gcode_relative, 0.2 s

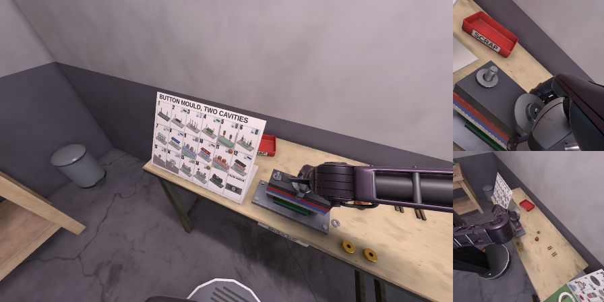R 458 -52 123, -1 4 -100, 100 4 -1, 59, tips 13 6 104, 18 79 107, 4 77 106, -10 77 102, -23 76 92. Base. Camera 124 32 559, 63 30 -72, 43 -90 0

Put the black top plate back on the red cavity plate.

G91 G1 X0.0 Y0.0 Z0.0 A0.0 B0.0 C0.0 S56.7
M100 (thumb) -0.1 8.1 0.8
M100 (index) 0.0 3.3 -0.8
M100 (middle) 0.0 -1.6 -0.4
M100 (ring) 0.0 -2.7 0.1
